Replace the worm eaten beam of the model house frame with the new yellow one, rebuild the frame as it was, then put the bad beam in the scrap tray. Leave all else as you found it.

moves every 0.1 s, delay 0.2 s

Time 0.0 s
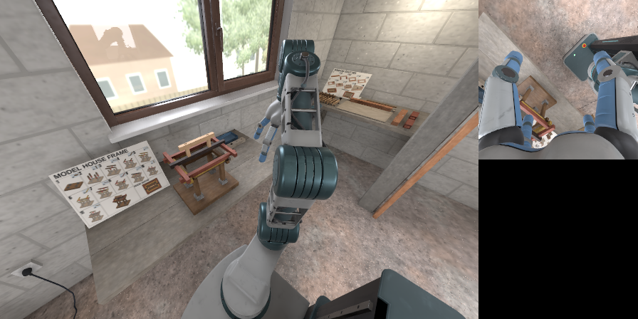C541 R532584363500600500433500426160t500407658i593500658m500593658r407500658e526555301 E452541

hold
R500497500
R500490500e500491500
R500482500e500482500
R500476500e500477501
R500474500e500478502
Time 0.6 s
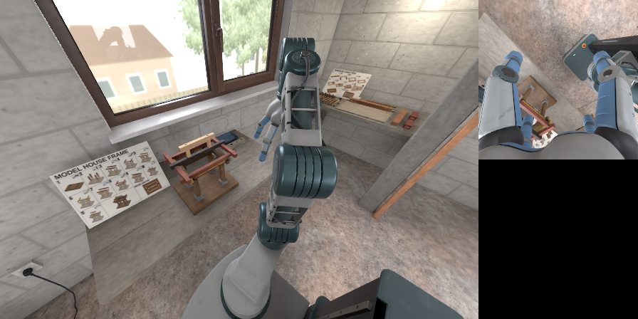C541 R532583363500600500433500426160t500407658i593500658m500593658r407500658e526555302 E452541

R500476500e500478502
R500481500e500479498
R500489500e500483496
hold
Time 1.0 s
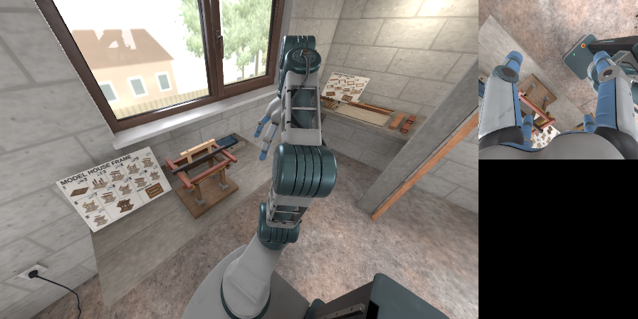C541 R532582363500600500433500426160t500407658i593500658m500593658r407500658e526555302 E452541

hold
hold
hold
hold
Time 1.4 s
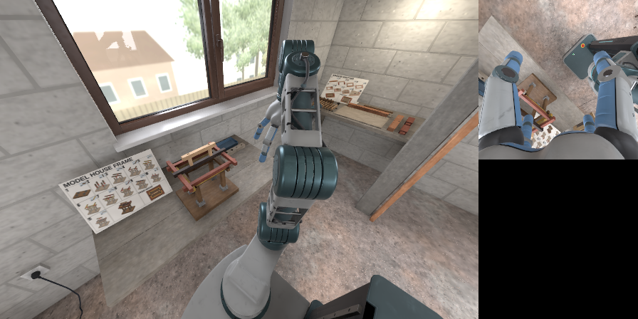C541 R532584363500600500433500426160t500407658i593500658m500593658r407500658e526555301 E452541

B500500498
B500500492
B500500484
B500500476
B500500469
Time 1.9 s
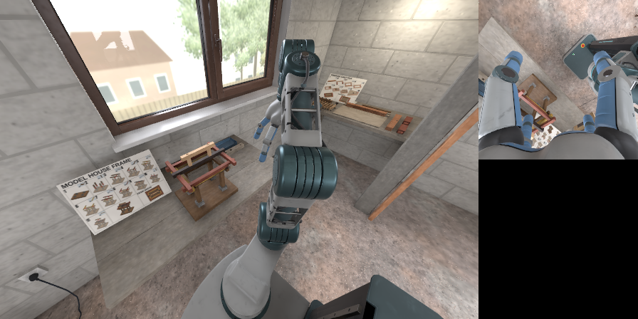C541 R532583363500600500433500426160t500407658i593500658m500593658r407500658e526555301 E452541

B500500462
B500500456
R501500499 B500500450
B500500444
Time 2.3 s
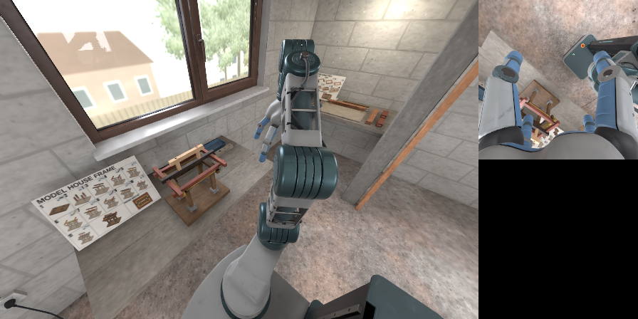C541 R532583363500600500433500426160t500407658i593500658m500593658r407500658e526555301 E452541

B500500438
B500500433
B500500429
B500500426
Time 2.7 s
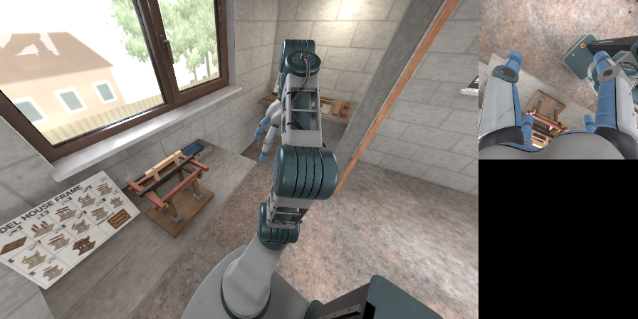C541 R533584363500600500433500426160t500407658i593500658m500593658r407500658e526555301 E452541

B500500423
B500500421
B500500419
R500500500 B500500418
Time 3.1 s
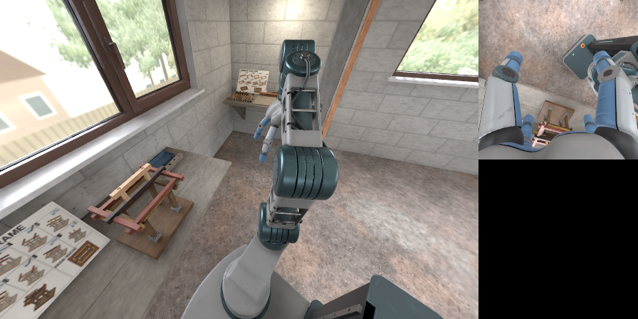C541 R533584363500600500433500426160t500407658i593500658m500593658r407500658e526555301 E452541

B500500417
B500500418
B500500419
B500500422
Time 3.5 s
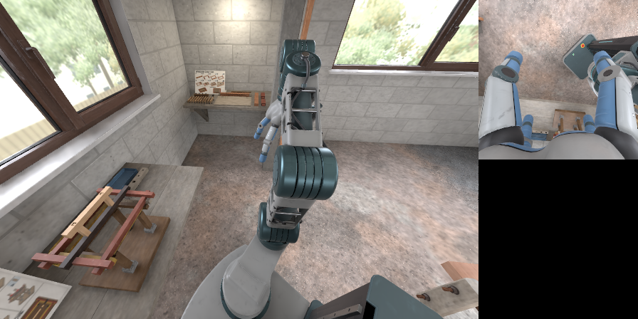C541 R533584363500600500433500426160t500407658i593500658m500593658r407500658e526555301 E452541

B500500424
B500500428
B500500432
B500500437
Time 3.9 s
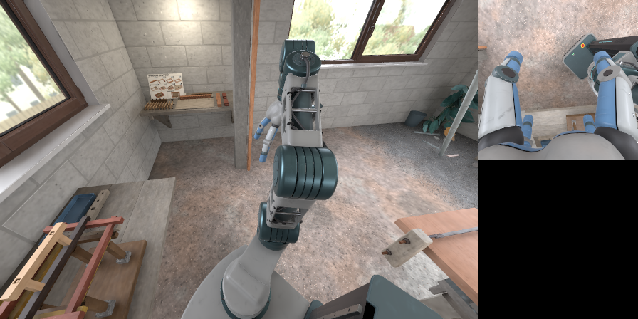C541 R533584363500600500433500426160t500407658i593500658m500593658r407500658e526555301 E452541

B500500442
B500500448
B500500454
B500500460
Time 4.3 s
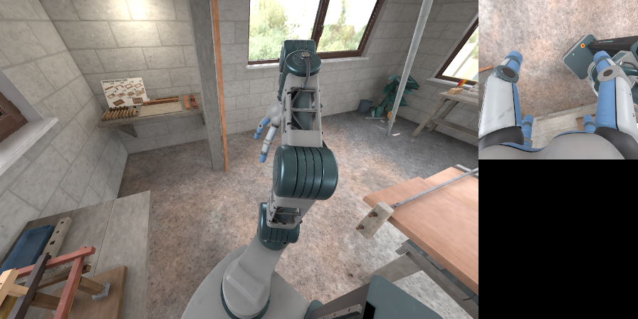C541 R533584363500600500433500426160t500407658i593500658m500593658r407500658e526555301 E452541

B500500467
R499500500 B500500475
B500500482
B500500490
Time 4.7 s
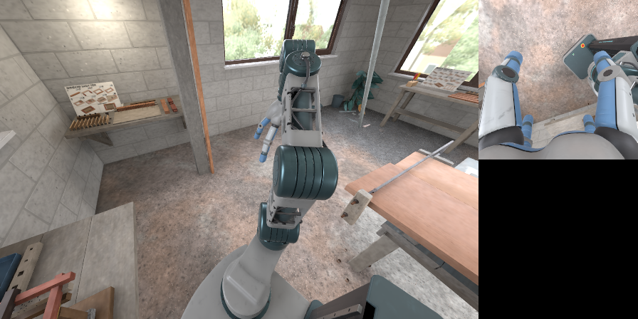C541 R533584363500600500433500426160t500407658i593500658m500593658r407500658e526555301 E452541

B502500496
B510500500
R499500501 B523500501
B537500502
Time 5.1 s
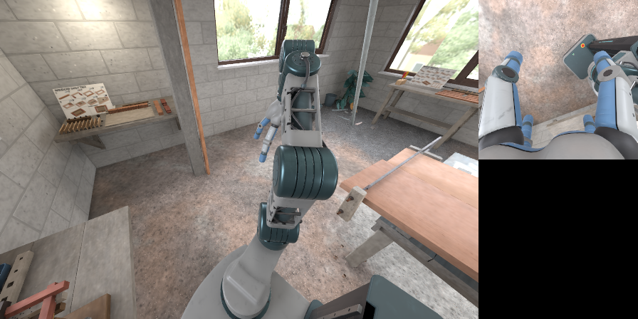C541 R532583363500600500433500426160t500407658i593500658m500593658r407500658e525555302 E452541

B548500502
B555500501
B558500501
B556500501
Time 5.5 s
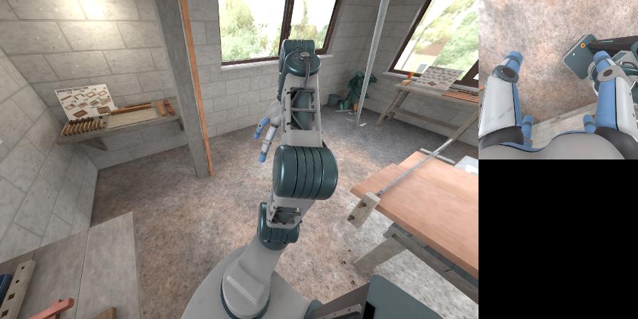C541 R532584363500600500433500426160t500407658i593500658m500593658r407500658e526555301 E452541

B550500501
B541500501
B529500501
B514500500
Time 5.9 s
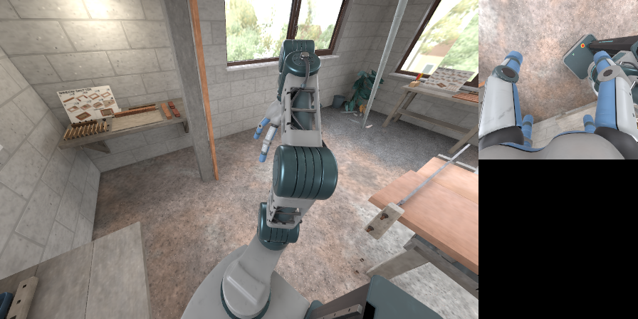C541 R532584363500600500433500426160t500407658i593500658m500593658r407500658e526555301 E452541

B504500502
B502500508
B503500517
B505500527
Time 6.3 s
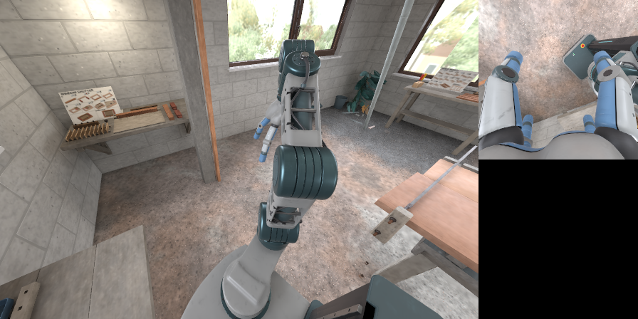C541 R532583363500600500433500426160t500407658i593500658m500593658r407500658e525555302 E452541

R499500500 B507500534
B509500541
B511501547
B512501554
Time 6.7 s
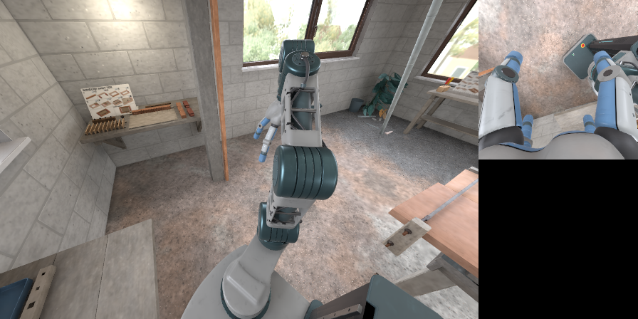C541 R532584363500600500433500426160t500407658i593500658m500593658r407500658e526555301 E452541

B513501559
B515501564
R499500500 B516501569
B517501573
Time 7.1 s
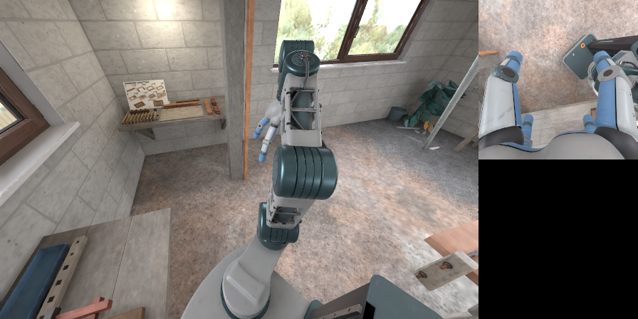C541 R532584364500600500433500426160t500407658i593500658m500593658r407500658e526555302 E452541

B517501576
B518502579
B519502581
B519502580
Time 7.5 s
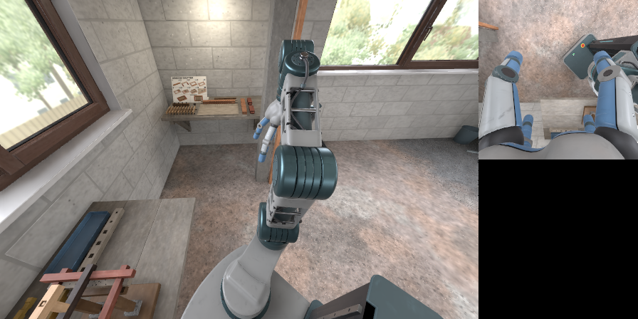C541 R532584363500600500433500426160t500407658i593500658m500593658r407500658e526555301 E452541

B518502579
B518502579
B518502578
B517502575
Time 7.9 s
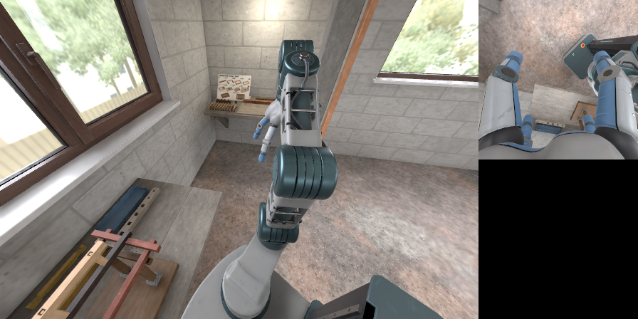C541 R532584363500600500433500426160t500407658i593500658m500593658r407500658e526555301 E452541

B516502572
B516502568
B515501563
B513501557
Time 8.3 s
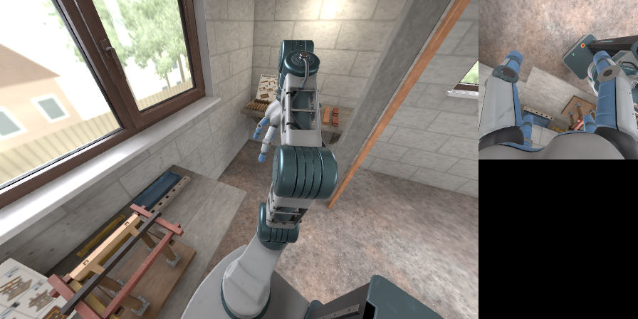C541 R532584363500600500433500426160t500407658i593500658m500593658r407500658e526555301 E452541

B512501552
B510501547
B509501540
B507501533
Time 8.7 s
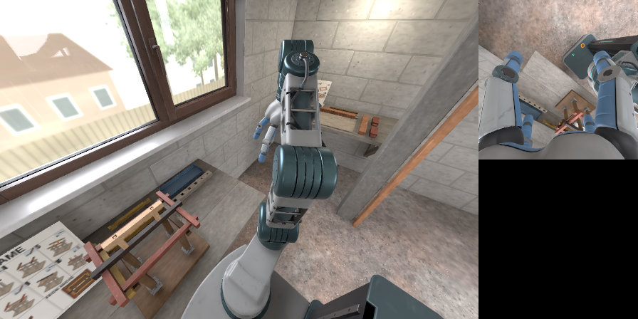C541 R532584363500600500433500426160t500407658i593500658m500593658r407500658e526555301 E452541

B505501525
R501500500 B504501517
B502501509
R501500500
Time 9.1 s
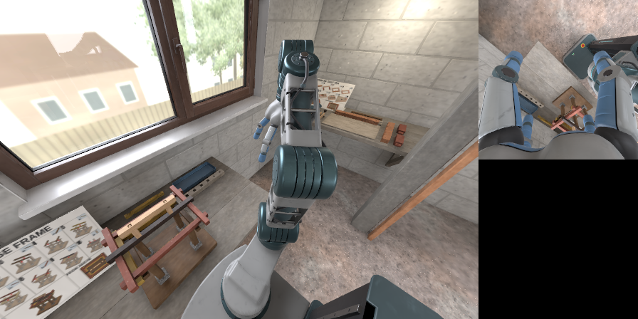C541 R532584364500600500433500426160t500407658i593500658m500593658r407500658e526555301 E452541

hold
hold
hold
hold
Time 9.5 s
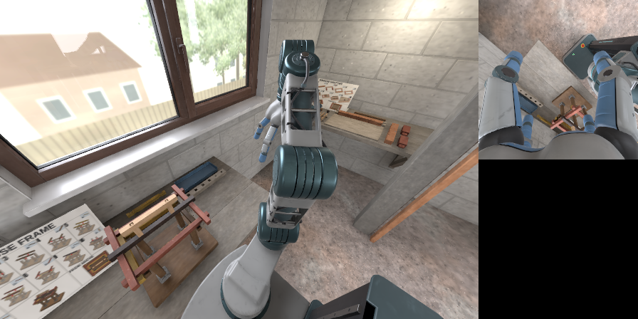C541 R532584363500600500433500426160t500407658i593500658m500593658r407500658e526555301 E452541

hold
B500500500 E509503
E533511
E565521
E593530
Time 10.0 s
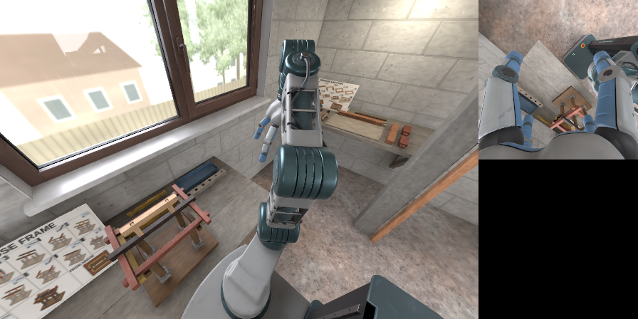C541 R535584363500600500431500427160t500407658i593500658m500593658r407500658e528555301 E453541

E605534
E596532
E568523
hold
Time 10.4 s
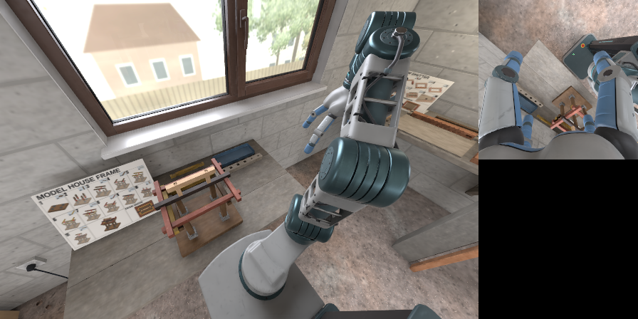C549 R583581340500600500409500459160t500407658i593500658m500593658r407500658e553552285 E475548

hold
hold
hold
hold
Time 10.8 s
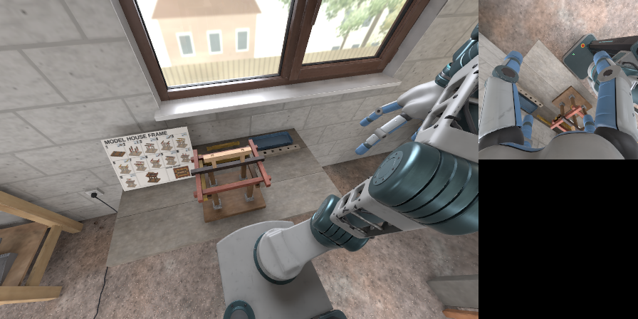C552 R601580324500600500403500475160t500407658i593500658m500593658r407500658e562551275 E485552

hold
R499500500t500501500i499500500m500499500r501500500
R496501501500501500500t500512500i488500500m500488500r512500500
R492502503500502500500
R485504505500505500500t500511499i489500499m500489499r511500499
R479505507500507500500t500511499i490500499m500490499r510500499
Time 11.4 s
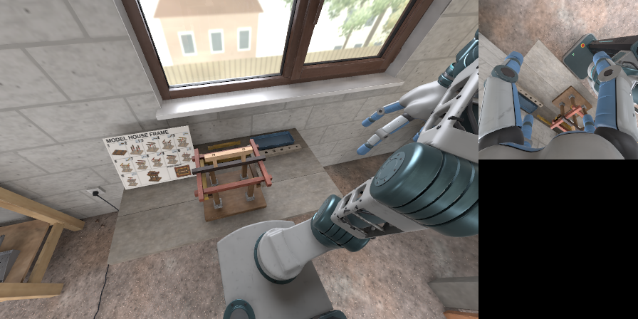C552 R600580324500600500403500477154t500414658i587500658m500587658r413500658e561551275 E486552

R471507509500509500500t500512500i489500500m500489500r511500500
R465509511500510500500t500513500i488500500m500488500r512500500
R460511513500511500500t500513500i488500500m500488500r512500500
R459511514500512501500t500512500i488500500m500488500r512500500
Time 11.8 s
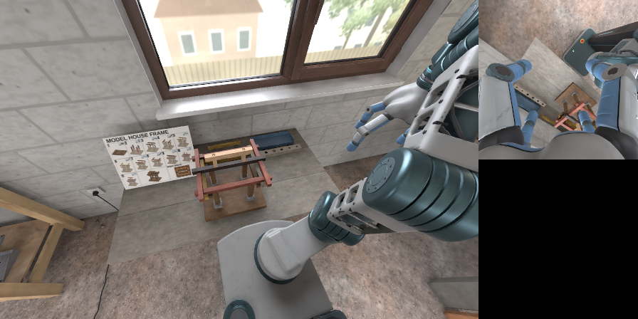C552 R590583327501600500401501488126t500429657i574500658m500573658r427500658e556553273 E486552

R460511514500513501500t500512500i488500500m500488500r512500500
R461511514500513501500t500512500i488500500m500488500r512500500
R460512514500513501500t500512500i488500500m500488500r512500500
R459512513500513501500t500510500i488500500m500488500r512500500
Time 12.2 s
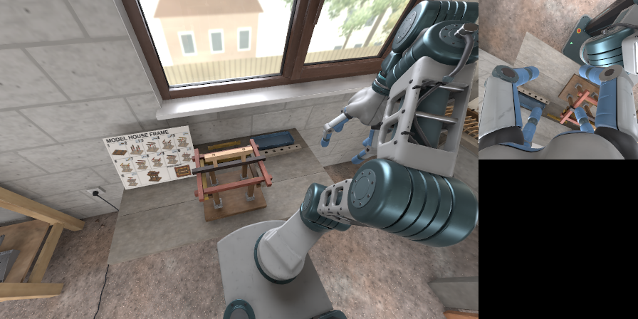C552 R573587333501600500400501506096t500445657i559500658m500559658r441500658e551556272 E486552

R459511512500513501500t500505500i489500500m500489500r511500500
R459510512501512501500t500503500i495500500m500495500r505500500
R460510513501512501500
R461512515500513501500t500506499i493500498m500493498r507500498
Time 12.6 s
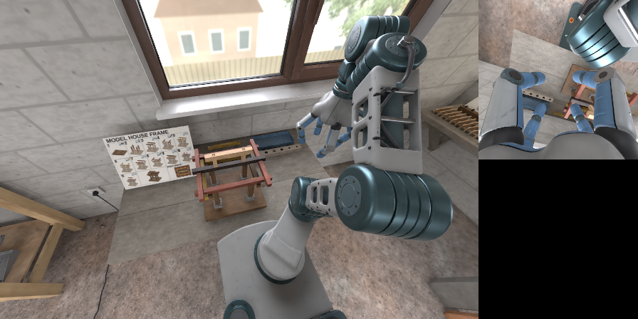C552 R556592338501600500403501525071t500455657i546500658m500546658r454500658e548558273 E486552

R461513515500512501500t500501500i499500500m500499500r501500500
R462512513500511501500i499500500m500499500r501500500
R468509510500510501500
R475507508500508501500
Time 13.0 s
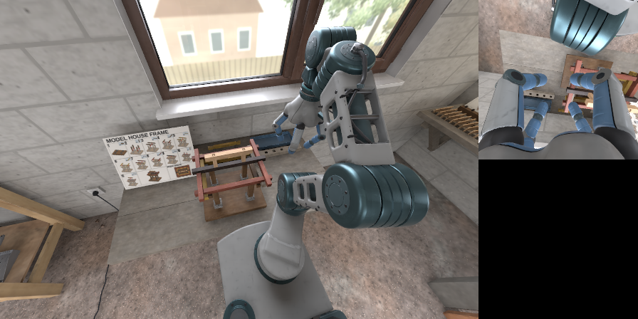C552 R540598344501600500409501541065t500459657i542500657m500542657r458500657e544558277 E486552

R483505506500505501500
R489503504500503500500
R495501502
hold
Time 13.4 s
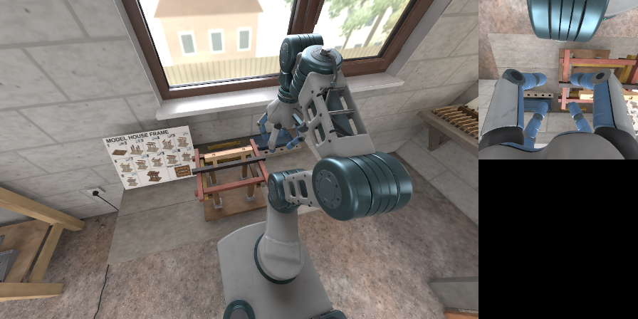C552 R530600347500600500414501551066t500458657i543500657m500543657r457500657e542557280 E486552

R500500500501500501500
hold
hold
hold
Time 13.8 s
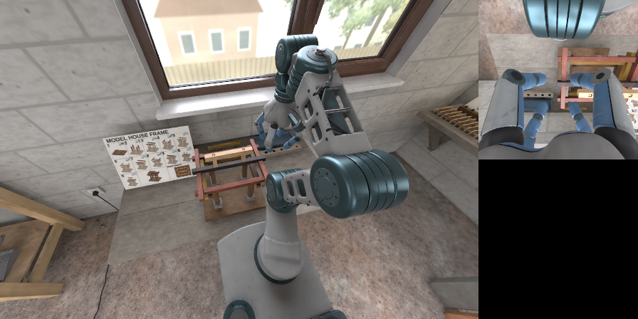C552 R529601348500600500414500552066t500457657i543500657m500543657r457500657e542557280 E486552

hold
R499499501
R498499504e504497505
R496499507e508495509
R495498509e511494513
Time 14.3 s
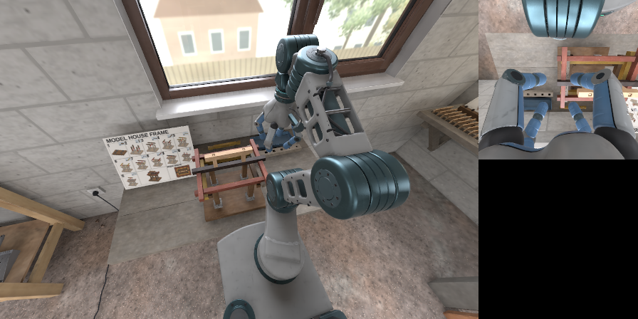C552 R529600348500600500414500552066t500457657i543500657m500543657r457500657e543557281 E486552

R492498511e513493516
R488498513e513493519
R485498513e513492521
R482499511e513492522
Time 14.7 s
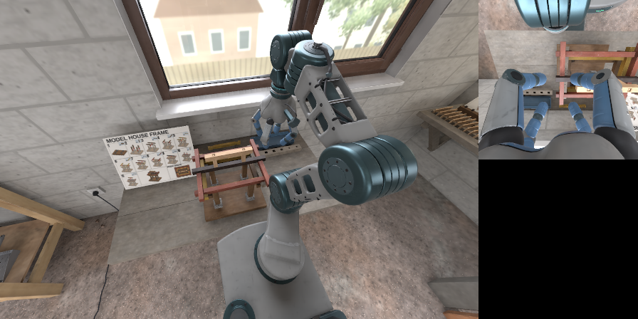C552 R525600353500600500414500552067t500457657i543500657m500543657r457500657e548554287 E486552

R479500509e511493523
R475502507e508494523
R471503504e505495522
R469504500e502496520
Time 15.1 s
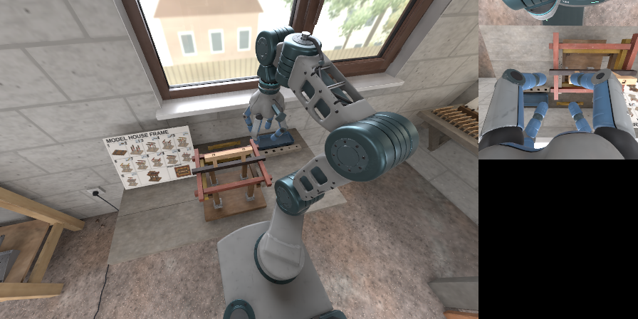C552 R516599357501600500414501552067t500457657i543500657m500543657r457500657e552551297 E486552

R468505496
R468507492e496499514
R468508490
R472508487
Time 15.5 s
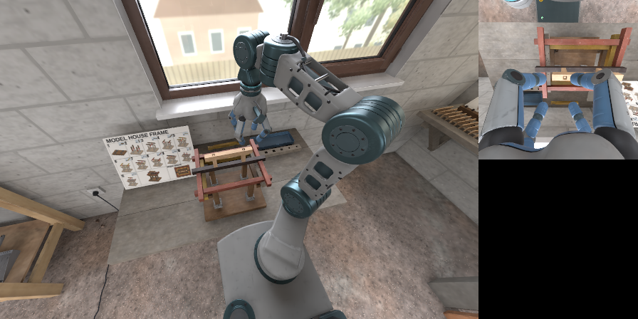C552 R503602356501600500414500552067t500457657i543500657m500543657r457500657e551550304 E486552

R473507486
R476506487
R483505488e495503505
R488504491
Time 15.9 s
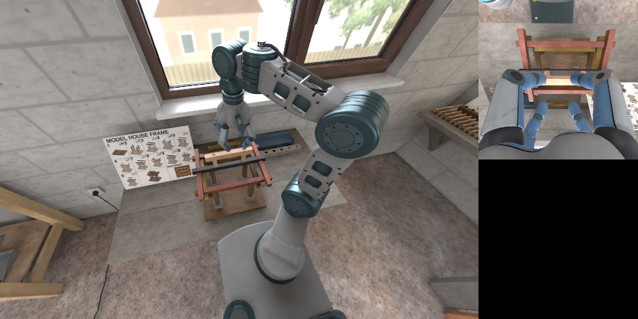C552 R492605351500600500414500552067t500457657i543500657m500543657r457500657e548550307 E486552

R493502495500500500500
hold
R499500499
hold
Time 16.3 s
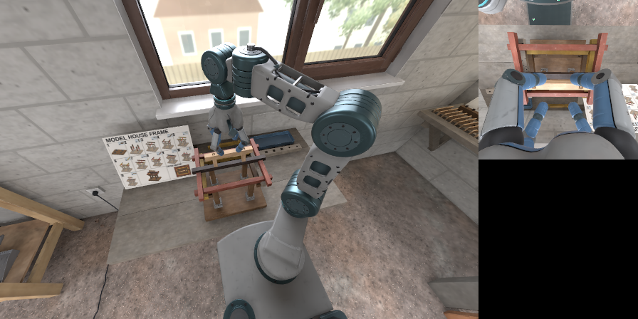C552 R488605348500600500414500552067t500457657i543500657m500543657r457500657e547550307 E486552

R500500500
hold
R500501501
R500503502
R500507503
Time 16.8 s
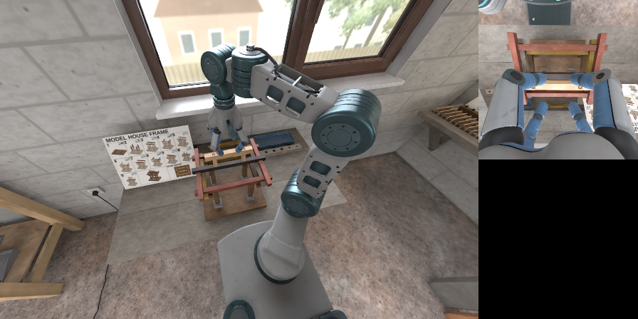C552 R488605348500600500414500552067t500457657i543500657m500543657r457500657e547550307 E486552

R500512505
R499518506
R499522506
R500525505500501500500
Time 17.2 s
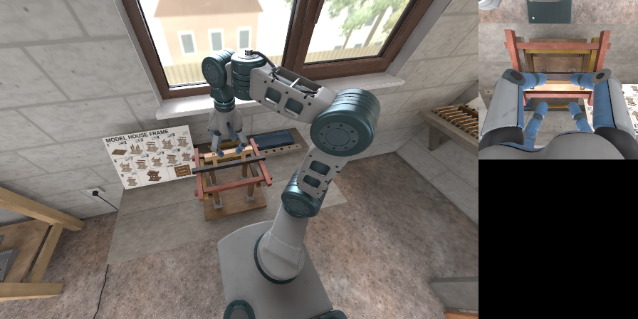C552 R488610350500600500414500552067t500457657i543500657m500543657r457500657e546550308 E486552

R502526504
R503526503
R502525501
R501525499
